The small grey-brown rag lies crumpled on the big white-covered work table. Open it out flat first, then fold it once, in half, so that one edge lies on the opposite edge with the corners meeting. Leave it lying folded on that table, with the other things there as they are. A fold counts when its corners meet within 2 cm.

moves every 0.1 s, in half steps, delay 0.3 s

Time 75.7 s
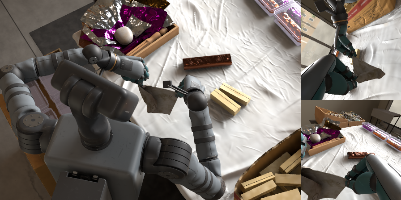C557 R504858486463591519538496593000t514541625i522552626m505546625r487547621l472549609e525846395 L471849493520595523403516518000t515462625i521451625m504453626r487453622l473451609e376803469

R504498492 L498508494
hold
L501500497500500500500
hold
hold
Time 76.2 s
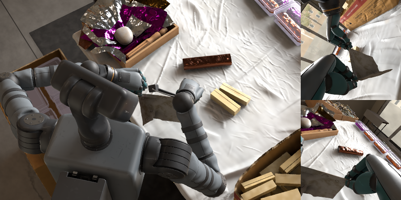C557 R507857481487598514540493591000t514541625i522552626m505546625r487547621l472549609e526845397 L470858489523594524403521512000t515462625i521450625m504453626r487453622l473451609e373806465

hold
hold
hold
hold
hold
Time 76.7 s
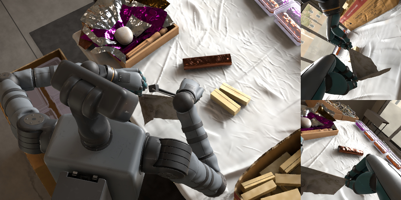C557 R507857481487598513540493592000t514541625i522552626m505546625r487547621l472549609e526845397 L470858489523594524403521512000t515462625i521450625m504453626r487453622l473451609e373806465

hold
hold
hold
hold
hold
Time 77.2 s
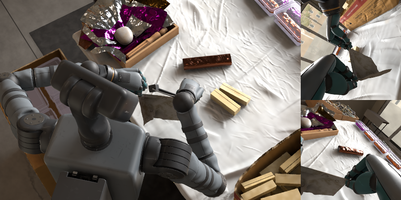C557 R507857481487598513540493592000t514541625i522552626m505546625r487547621l472549609e526845397 L470858489523594524403521512000t515462625i521450625m504453626r487453622l473451609e373806465

hold
hold
hold
hold
R501508502 L501510502
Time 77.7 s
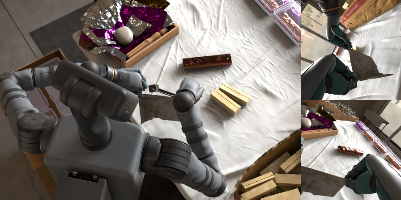C557 R507857481487598513540493592000t514541625i522552626m505546625r487547621l472549609e526845397 L470858489523594524403521512000t515462625i521450625m504453626r487453622l473451609e373806465

R503520508 L502522511
R505538518 L505536518
R509550528 L509548528
R513554537 L510554537
R512550544 L511552543
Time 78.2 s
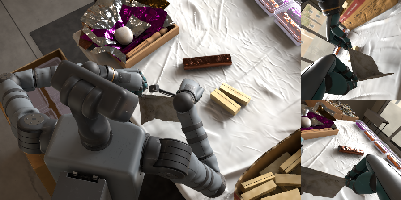C557 R507860482487598513540493592000t514541625i522552626m505546625r487547621l472549609e526845397 L470860491523594524403521512000t515462625i521450625m504453626r487453622l473451609e374807466

R512548547 L512548547
R514546551 L511546550
R514544551 L512544552
R515542548 L514542551
R514538546 L514538546
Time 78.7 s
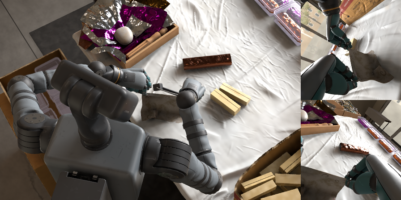C557 R510874493487598513540493592000t514541625i522552626m505546625r487547621l472549609e523846401 L473874502523594524403521512000t515462625i521450625m504453626r487453622l473451609e383814467

R514534546 L511536543
R512534544 L510534544
R511532543 L510532541
R509524532 L508526533
R506514520 L503516519
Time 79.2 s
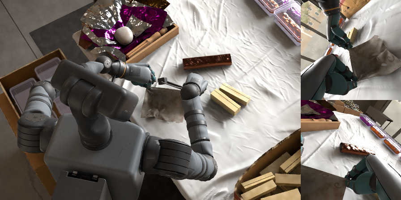C557 R513886507487598513540493592000t514541625i522552626m505546625r487547621l472549609e520844411 L476886516523594524403521512000t515462625i521450625m504453626r487453622l473451609e399822467

R504506509 L501508504
R501500502
hold
hold
hold
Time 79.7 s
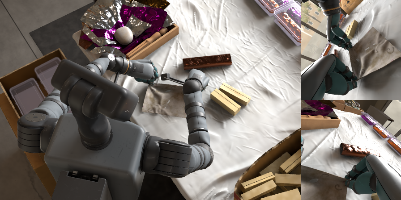C557 R515892515487598513539493592000t514541625i522552626m505546625r487547621l472549609e518842418 L478892523524594524403521512000t515462625i521450625m504453626r487453622l473451609e416822467

hold
L498496497
L498494497
hold
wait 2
Rt501508497i499494498m500502500r500502501l500503501 Lt501490497i499504499m500500499r500498500l499498500
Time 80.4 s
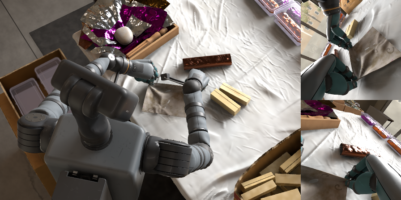C557 R515892515487598513540493592000t514541625i522552626m505546625r487547621l472549609e518842418 L478892524523594524403521512000t515462625i521450625m504453626r487453622l473451609e416822467

Rt501495500i500508501m499508500r500508501l498513502 Lt501502499i500492502m500489501r500492500l497489501
Rt501481500i499517501m499524502r498527502l499524501 Lt500515499i500482501m500477500r498473502l498476501
Rt501477500i499518499m500525501r499524500l501521500 Lt500521499i499482499m500473501r499472501l501476500
Rt500483500i500517498m500517500r501517499l502512499 Lt500517500i500482499m500484499r501483499
Rm500509499l502507498 Li500489499l502493499
Rr501503499 Lm500499499
Rl500503499
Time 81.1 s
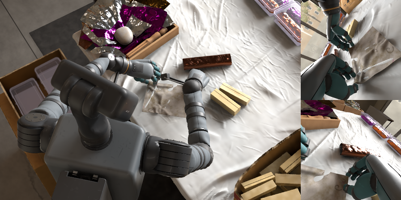C557 R515892515487598513540493592025t515526625i521565627m504567626r486569623l471570611e518842418 L478892524523594524403521512026t515474624i521435626m504431626r486429624l471429611e415822467

hold
hold
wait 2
R501492497 L499492496
R501482497 L499480496
R499472496500498500500 L498468494498494501500
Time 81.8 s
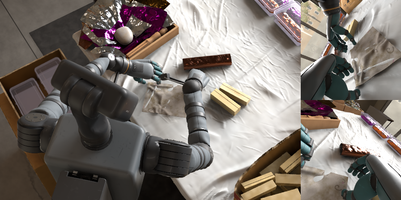C557 R515892515487598513540493592043t515518625i521576626m504576625r487576621l472578609e518842418 L478892524523594524403521512042t515482625i521424625m504425625r488424622l473422610e415822467

R496464491499492498500 L500460488496486501500
R497468488499484498500 L500466486493476500500e446484509
R496482491497476499500 L501480487489464498500e459478510
R498490494497474499500 L502490489487460499500e473474513
R498494494500478500500 L502494492487464499500e487468516
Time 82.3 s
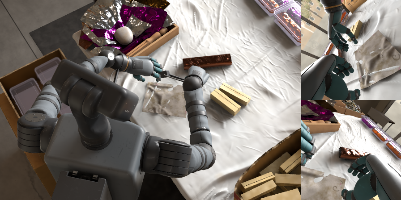C557 R515885514487598512536493593043t515518625i521576626m504576625r487576621l472578609e520842418 L478885523521595524402520504043t515482625i521424625m504425625r488424622l473422610e406822468

R497496492500482500500 L500494493489468498500
R499496491497482499500 L499496491489470498500e497478509
R498498494497482499500 L503496486489470498500e496500501
R498498494499482498500 L504496488490470499500e497518492
R497496492500480500500 L501496490490468499500
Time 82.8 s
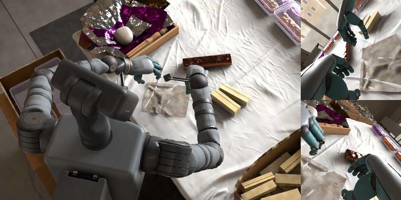C557 R514883512486599508515494599043t515518625i521576626m504576625r487576621l472578609e525839417 L478883521515597519407520470043t515482625i521424625m504425625r488424622l473422610e399813472

R496496491498476501500 L500496488487460499500
R497496488497474499500 L500496488487454499500
R495496489497472499500 L501496490487452499500
R495496489497470499500 L501496490486452500500
R497496488499470498500 L501496487484452498500
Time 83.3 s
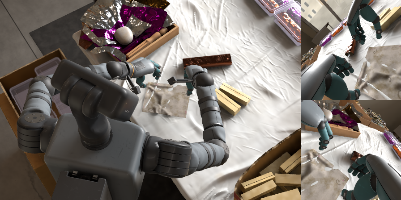C557 R513882510485599503495496600043t515518625i521576626m504576625r487576621l472578609e529837418 L478883518511599512422516439043t515482625i521424625m504425625r488424622l473422610e397818469

R495496489499472498500 L500496488486454497500
R495498489497472499500 L500496488487456499500
R495498489497474499500 L501498490487460502500e528504499
R496498491497482499500 L501498490490470499500e523500502
R498496494500490500500 L498498494494480499500
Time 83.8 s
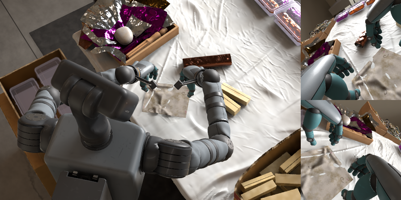C557 R512882507487599497467499594043t515518625i521576626m504576625r487576621l472578609e532833420 L478882515509600503457506410043t515482625i521424625m504425625r488424622l473422610e401825465

R498498497500494500500 L499500496
hold
hold
hold
hold
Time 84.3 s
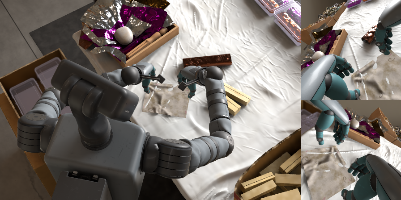C557 R511881506488599494455500589043t515518625i521576626m504576625r487576621l472578609e533831423 L478881514509600498477500403043t515482625i521424625m504425625r488424622l473422610e405826464

hold
hold
R498500497 L502500499
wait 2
R501500497500502500500 L499500498
R499506496500508500500 L499504496500506500500
R498514494501514497500 L497512492500512500500
R495526489501524494500 L496526486500522500500
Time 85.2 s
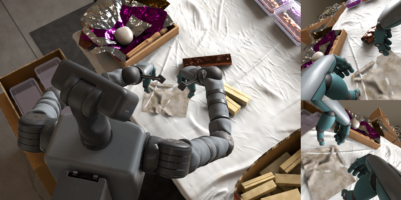C557 R511881506488599494455500589043t515518625i521576626m504576625r487576621l472578609e533832423 L478882514509600498476500403043t515482625i521424625m504425625r488424622l473422610e405826464

R492534488503534493500 L493536483500530500500
R492534488504534495500 L493534483500528500500
R493528490502526496500 L496530486500522500500
R496524493501514497500 L497528492500514500500
R498522497 L499522496
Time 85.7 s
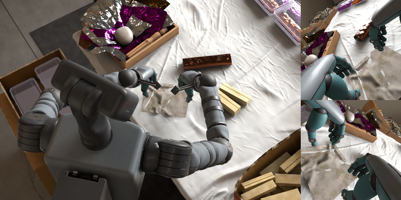C557 R510887504490599497473501596043t515518625i521576626m504576625r487576621l472578609e531836418 L477887511508600496461500408043t515482625i521424625m504425625r488424622l473422610e402827463

R501514497 L501512497
hold
hold
R499502498 L499504498
R499504498 L499506498
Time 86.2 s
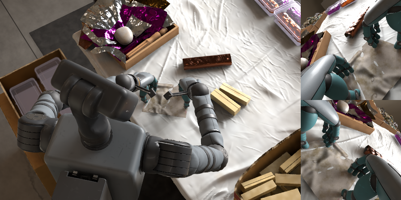C557 R509893503492600499485500599043t515518625i521576626m504576625r487576621l472578609e528839415 L477893510508600495451500413043t515482625i521424625m504425625r488424622l473422610e402828462

Lt500499500m500499501
hold
Rm500500501
hold
Rt500505500i500496500m500498501r500497500l500496500 Lt500496500i500503500m500501501r500503500l500501500
Rt500506499i500494499m500495500r500495500l500494500 L499504496t500494500i500505500m500504501r500505500l500503500
R501502497t500506500i500494500r500495500l500494500 L499502496i500505500r500506500
Rt500505500i500495500m500495500r500495500l500494500 Lt500494500i500505500m500505500r500506500l500504500
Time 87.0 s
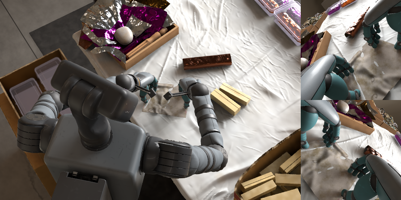C557 R509894504492600499485500599043t515518625i521576626m504575625r487576621l472578609e528839415 L477893510508600496451500413043t515483625i521424625m504425625r488424622l473422610e402828462

Rt500504500i500495500m500495500r500495500l500495500 Lt500495500i500505500m500506500r500506500l500504500
Rt500505500i500494500m500495500r500495500l500495500 Lt500495500i500505500r500506500l500504500
Rt500505500i500495500m500495500r500495500l500495500 Lt500495500i500505500m500505500r500506500l500504500
Rt500505500i500495500m500495500r500495500l500495500 Lt500495500i500505500m500506500r500506500l500505500
Rt500505500i500494500m500495500r500495500l500495500 Lt500495500i500505500r500506500l500505500
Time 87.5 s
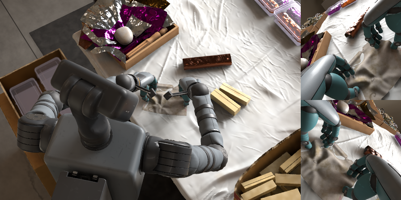C557 R509894504492600499485500599028t515525625i521567625m504570625r487568621l472568609e528839415 L477893510508600496451501413030t515475625i521432625m504430625r488433622l473427610e402829462

Rt500505500i500494500m500495500r500495500l500495500 Lt500494500i500505500m500506500r500506500l500506500
Rt500505500i500494500m500495500r500495500l500495500 Lt500494500i500505500m500506500r500506500l500506500
Rt500505500i500494500m500494500r500495500l501495500 Lt500494500i500505500m500506500r500506500l500506500
Rt500505500i500494500m500494500r500495500l501495500 Lt500494500i500506500m500506500r500506499l500506500
Rt500505500i500493499m500494500r500495500l500495500 Lt500494500i500506500m500506500r500506499l500506500
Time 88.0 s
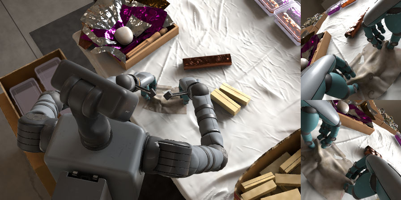C557 R509893504492600499485500599013t515533625i521558626m504564626r487560622l472560609e528839415 L477893510508600496451501413015t515468625i521440626m504436626r488443622l472435610e402829462

Rt500506499i500494498m500494499r500495500l500495500 Lt500494499i500506499m500507499r500505500l500506500
Rt500507499m500494499r500495500l500495500 Lt500493499i500507498m500507499l500506500
Ri499498499m500494499r500495500 Lm500507499l500506499
Rt500503499m500495500r500496500 Lt500498499i499503499m500506500
R501502497i499498499m500495500 Lm500506500
